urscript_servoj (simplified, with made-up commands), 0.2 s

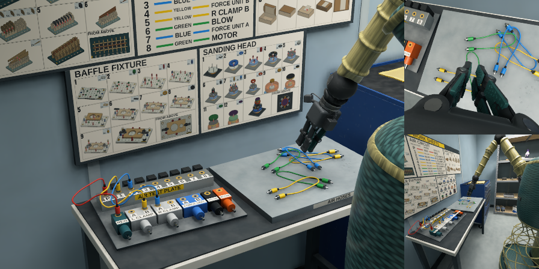R joints 152 20 -10 121 25 -9 147, 687 -363 152, 39 16 -90, -15 -96 -24, 13. Torso joints 535. Base. Camera -415 921 931, 72 -57 -41, -63 -78 -2
servoj([2.6602, 0.3554, -0.1699, 2.1139, 0.4319, -0.1642, 2.5707])
rq_move(226)
set_torso([0.535])
set_base([0.000, 0.000, 0.0000])

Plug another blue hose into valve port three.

servoj([2.5904, 0.2171, -0.2695, 2.0413, 0.4607, -0.3293, 2.6400])
set_base([0.000, 0.000, 0.0004])
